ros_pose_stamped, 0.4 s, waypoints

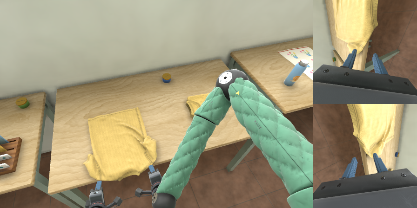R 519 45 848, 77 0 -64, 64 8 76, 48. L 512 294 848, 77 0 -64, -64 10 -76, 48. Base. Camera 219 112 1725, 62 -18 -77, -28 -96 0
right_pose: {position: {x: 0.5194, y: 0.0448, z: 0.8479}, orientation: {x: 0.613, y: 0.668, z: 0.288, w: 0.309}}
right_gripper: {position: 0.0480}
left_pose: {position: {x: 0.5123, y: 0.2935, z: 0.8475}, orientation: {x: -0.608, y: 0.672, z: -0.283, w: 0.314}}
left_gripper: {position: 0.0477}
base: {forward: 0.0000, left: 0.0000, turn_left: 0.000}

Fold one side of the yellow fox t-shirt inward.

right_pose: {position: {x: 0.5605, y: 0.0350, z: 0.8949}, orientation: {x: 0.771, y: 0.570, z: 0.219, w: 0.182}}
left_pose: {position: {x: 0.6005, y: 0.2699, z: 0.9095}, orientation: {x: -0.763, y: 0.582, z: -0.214, w: 0.182}}
base: {forward: 0.0004, left: -0.0001, turn_left: 0.000}
